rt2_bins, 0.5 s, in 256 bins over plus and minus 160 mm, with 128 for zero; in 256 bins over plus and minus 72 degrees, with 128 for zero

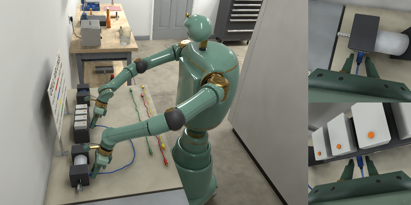R 663 24 912, 42 28 -86, 0 -95 -31, 34. L 659 373 912, 43 15 -89, -1 -99 -17, 34. Base. Camera 589 1164 1843, -20 -80 -57, -98 20 5

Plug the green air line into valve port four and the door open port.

0 113 122 148 127 129 121 175 115 127 149 128 128 135 175 128 128 128
